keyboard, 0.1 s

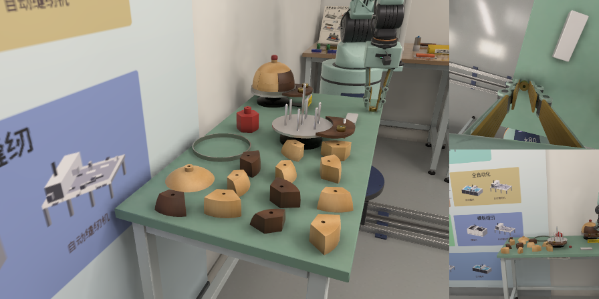R 581 484 1412, 3 99 10, -96 0 27, 25. Base. Camera 512, -1 43 90, 100 2 0

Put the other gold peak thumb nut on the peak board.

> a3 r8 s5 q3 x25
